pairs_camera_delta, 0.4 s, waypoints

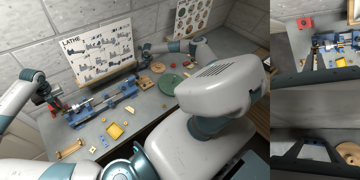R 63 -190 1252, -11 41 91, 89 -36 27, 85. L -422 100 784, -1 58 82, 82 -47 34, 11. Base. Camera 926, 1 -58 -82

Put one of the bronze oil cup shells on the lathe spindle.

R: position x=+0 y=+0 z=-1 rotation rx=+0.1 ry=+0.0 rz=+0.0 grip=-10 | L: position x=+3 y=+12 z=+23 rotation rx=+0.1 ry=+0.7 rz=+0.9 grip=-11 | base forward=+0 left=+0 turn_left=+0.0
